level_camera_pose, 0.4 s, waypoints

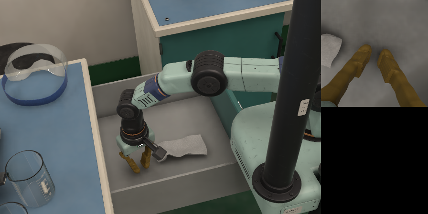R -118 863 651, -1 100 0, -85 0 -53, 12. Camera 889, -5 71 70, 100 7 0
R471716413499600500415500447012

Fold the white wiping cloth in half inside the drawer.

R472708414500600500409500459015
